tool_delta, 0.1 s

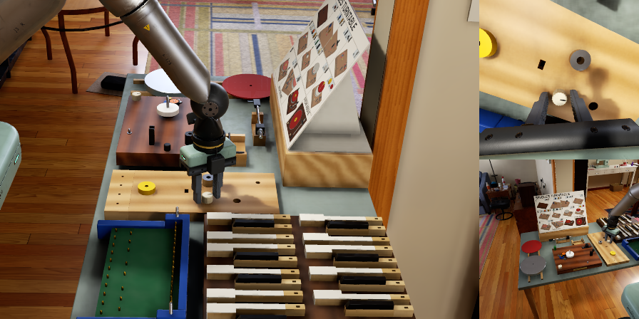R -29 872 1309, 0 100 0, 87 0 49, 36. Base. Camera 1673, 2 51 86, 100 -5 0

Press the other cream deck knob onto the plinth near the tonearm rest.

R499500501 B500500500
